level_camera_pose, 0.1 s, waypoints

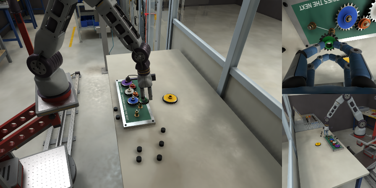R 29 608 772, 11 99 0, -4 1 100, 17, tips 18 -16 145, 18 17 145, -18 5 140, -18 -5 141. Base. Camera 1548, 0 60 80, 100 0 0
R507652443511599500496501600017t500500500i500500500m500500500r500500500 B500500500

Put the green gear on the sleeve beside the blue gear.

R503652446510599500496501600003t500533480i500453468m500469476r500532476
